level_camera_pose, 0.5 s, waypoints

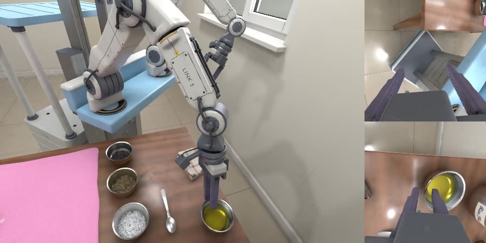R 109 475 256, 10 96 -28, 30 -29 -91, 24. L 112 347 731, -45 87 -22, -78 -50 -38, 80. Camera 1276, 4 62 78, 100 -7 0
R527619314510596472530471409024 L528587433455587478422450462080

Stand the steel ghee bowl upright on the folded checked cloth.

R527619314509596472530471409000
